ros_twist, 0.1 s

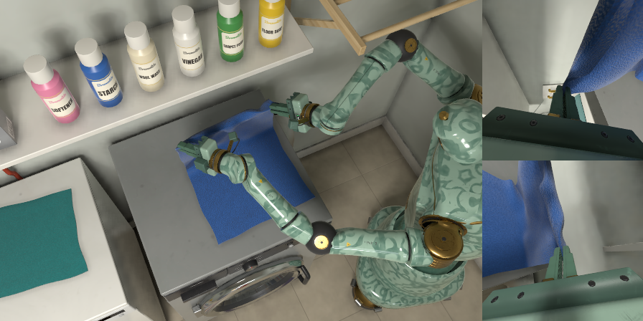R 668 -13 1084, 87 -18 -46, 39 -34 86, 4. L 877 213 1091, 95 -15 -27, -23 21 -95, 3. Camera 458 750 2305, 18 -41 -90, -93 -36 -2

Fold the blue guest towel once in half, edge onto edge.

right_twist: {linear: {x: -0.113, y: 0.105, z: -0.130}, angular: {x: 0.29, y: 0.32, z: 0.01}}
right_gripper: {position: 0.000}
left_twist: {linear: {x: -0.102, y: 0.105, z: -0.137}, angular: {x: 0.27, y: 0.49, z: -0.31}}
left_gripper: {position: 0.000}
